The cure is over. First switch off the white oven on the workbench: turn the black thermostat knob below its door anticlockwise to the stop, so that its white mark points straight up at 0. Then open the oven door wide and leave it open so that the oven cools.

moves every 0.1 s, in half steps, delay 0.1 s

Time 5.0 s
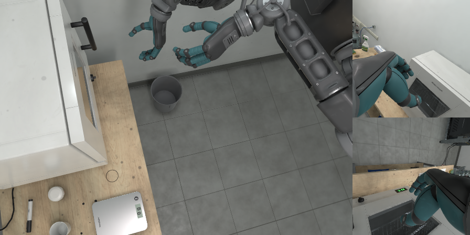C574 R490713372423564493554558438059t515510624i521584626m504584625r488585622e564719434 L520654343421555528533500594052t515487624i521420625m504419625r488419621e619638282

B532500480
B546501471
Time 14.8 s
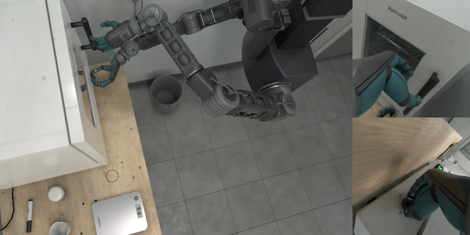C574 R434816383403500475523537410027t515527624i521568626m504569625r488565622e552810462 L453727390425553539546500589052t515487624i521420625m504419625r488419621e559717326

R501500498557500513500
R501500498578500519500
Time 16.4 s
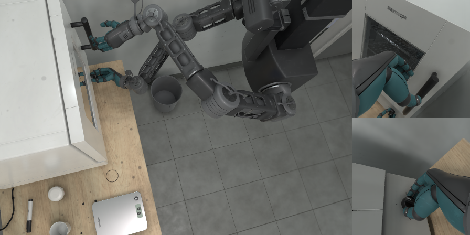C574 R434815383403500475477542588027t516527624i521568626m504568625r488565622e540789440 L453727390425553539547500589052t515487624i521420625m504419625r488419621e559717326

R501502498545500510500
R500502500533500507500
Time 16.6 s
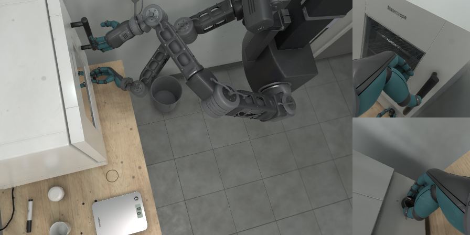C574 R434815383403500475476519595027t516527624i521568626m504568625r488565622e541789435 L453727390425553539547500589052t515487624i521420625m504419625r488419621e559717326

R500500500519500505500
Rt498519494i499486496
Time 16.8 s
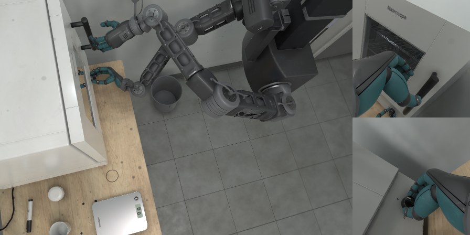C574 R434815383403500475475507597026t518527624i521569626m504568625r488565622e541789434 L453727390425553539547500589052t515487624i521420625m504419625r488419621e559717326

hold
hold
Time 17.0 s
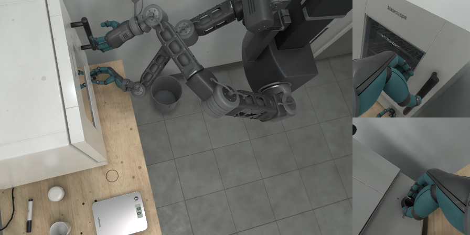C574 R434815383403500475475503597026t518527624i520569626m504568624r488565622e542789433 L453727390425553539547500588052t515487624i521420625m504419625r488419621e559717326

Rt498509498i500493498m500499500 L491506504
R500500500t501500500i501500500m500499500 L481512507
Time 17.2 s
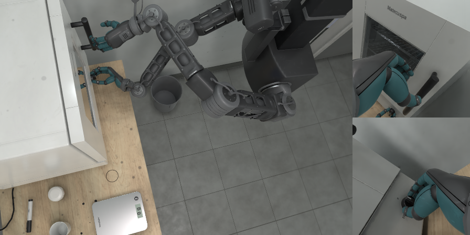C574 R434815383403500475475503597026t518527624i520569626m504568625r488565622e542789433 L453727390425553539547500588052t515487624i521420625m504419625r488419621e559717326

R502500501t500498500i500502500m500502500r500502500 L471518515
R508500502t500496500i500504500m500504500r500505500 L467520516
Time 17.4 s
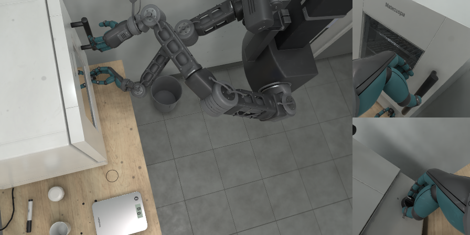C574 R434815383403500475475503597028t519526624i521570626m503568625r488565622e542789433 L451728391425554539547500588052t515487624i521420625m504419625r488419621e558718327

R526500505t499489500i500510500m500510500r500511500 L464524519
R548502513t498486500i500512499m501515500r500515500 L464524519t500496500i500504500m500504500r500504500e483538539
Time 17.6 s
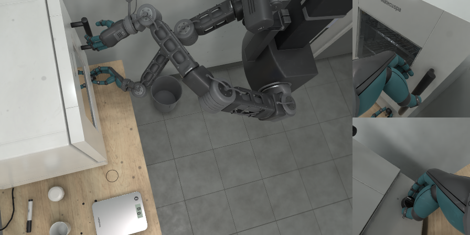C574 R435815383403500475475503597033t518524624i520573626m503571625r488568622e541789434 L447730393425554539547500589052t515487624i521420625m504419625r488419621e557720331

R579504521t498489500i500508499m501510500 L465524522t500492500m500502500e483544541
R603504526t498495500m500504500r500508500 L466524518t500495500i500504500m500504500r500504500e485544541
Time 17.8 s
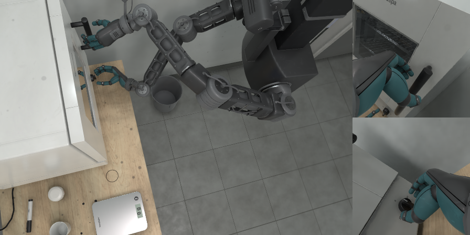C574 R441815384403500475475503597052t517514624i520581625m504581625r488578622e540790439 L444733395425554539547500588048t515485624i521422625m504421625r488421621e555723335

R616506523501498498500r500503500 L474518514t500496500i500504500m500505500r500505500
R617512519503498497500 L483512508499500502500t500496500i500504500r500505500
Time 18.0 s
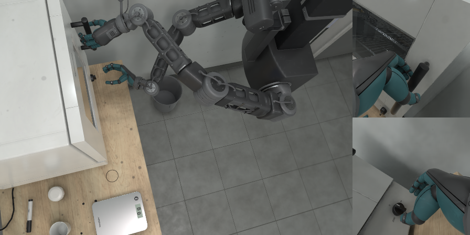C574 R452816387403500475475503597056t516512624i520582625m504583625r488582622e540792449 L440735397426554539547500588042t515481624i521424625m504423625r488423622e554728339

R616520515505498495500t499500500 L493504504i500504500m500505500r500505500
R613530512506498493500 Lt500496500i500504500m500505500r500505500
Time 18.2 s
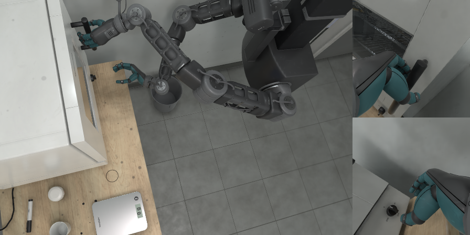C574 R467818389403503474474502597056t516511624i520582625m504582625r488583622e541795459 L439736398425553539547500588036t515478624i521428625m504427625r488428621e553730342

R608544508509496488500 L500500500t500496500i500504500m500505500r500505500
R600556504512496485500 Lt500496500i500504500m500505500r500505500
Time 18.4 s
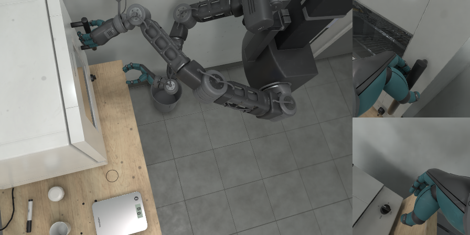C574 R475820390404506473473501596056t515511624i520582625m504582625r488583622e542796461 L439736398425553539547500588032t515477624i521430625m504430625r488430622e553730342

R592570498517494482500 Lt500496500i500504500m500505500r500505500
R578580494518492480500 Lt500496500i500504500m500505500r500505500
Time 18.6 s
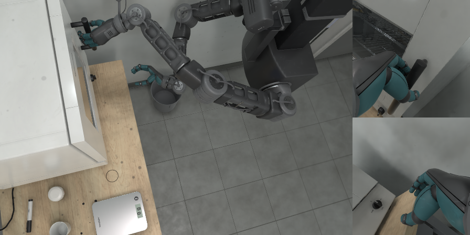C574 R485827390405513472472498596056t515511624i520582625m504582625r488583622e543799463 L439736398425553539547500588027t515474624i521432625m504433625r488433622e553730342

R560576493516492479500 Lt500496500i500504500m500505500r500505500
R541564494513494481500 Lt500496500i500504500m500505500r500505500
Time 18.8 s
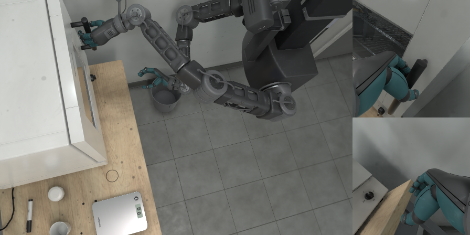C574 R492835389407522470468494595056t515511624i520582625m504582625r488583622e545802464 L439736398425553539547500588022t515472624i521434625m504436625r488436622e553730342

R520538495 Lt500496500i500504500m500505500r500505500
Lt500496500i500504500m500505500r499500500
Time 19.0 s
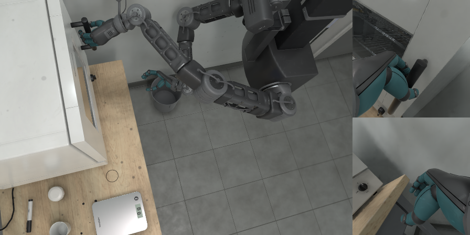C574 R496841389409528470466492594056t515511624i520582625m504582625r488583622e547804463 L439736398425553539547500589017t515470624i521437625m504439625r488438622e553730342

R500500500502500501500 Lt500495500i500504500m500505500r500499500
Lt500495500i500504500m500505500
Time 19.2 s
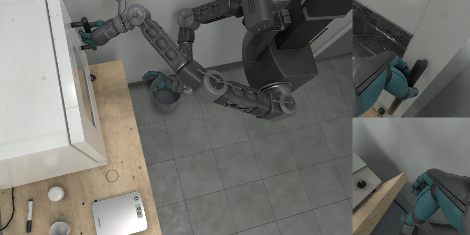C574 R496842388409529470466492594056t515511624i520582625m504582625r488583622e547805463 L439736398425553539547500589012t515467625i521439625m504442625r487439622e553730342

Lt500497500i500504500m500505500
Lt499501499i500504500m500500499
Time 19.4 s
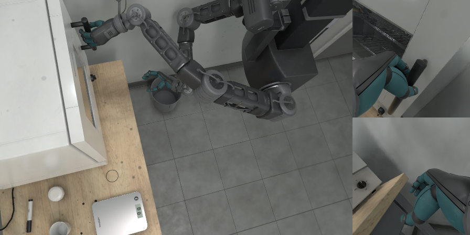C574 R496842389409529470466491594056t515511624i520582625m504582625r488583622e547805463 L439736398425553539547500588008t516466625i521442625m504444626r488438622e553730342

Li500505500
L506500500t500501500i500505500
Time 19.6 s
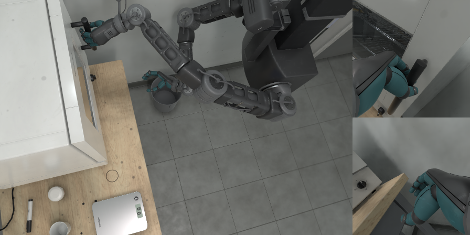C574 R496842389409529470466491594056t515511624i520582625m504582625r488583622e547805463 L439736398425553539547500588007t515467624i521445625m504443625r488438622e553730342

L516500500500504500500i500505500
L533502501501512498500t501491498i500503498m500503499r500502499
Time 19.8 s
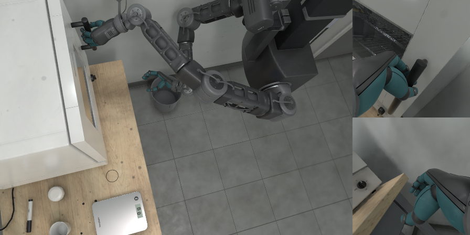C574 R496842389409529470466491594056t515511624i520582625m504582625r488583622e547805463 L440736398425553540547500588008t515467625i521446626m504442626r488438622e553729340

L553502504499518496500t502482494i499508496m500506498r500503499
L576502504497524495500t502475490i499513493m500509496r500504499
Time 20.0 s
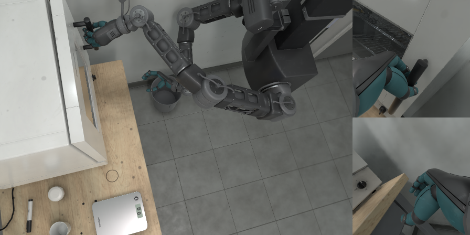C574 R496842389409529470466491594056t515511624i520582625m504582625r488583622e547805463 L443736398427553543551500586006t516466624i521447625m504442626r488438622e553729337

L596504499497530495500t502474488i499513494m500511495r500505498
L605504493498534493500t502474488
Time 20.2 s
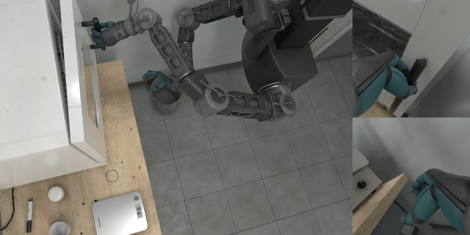C574 R496842389409529470466491594056t515511624i520582625m504582625r488583622e547805463 L451736399432555548558501582001t516463623i521450623m504443625r487438622e553728329

L609504488498536493500m501511495r501505498
L607504481496536493500i499509496
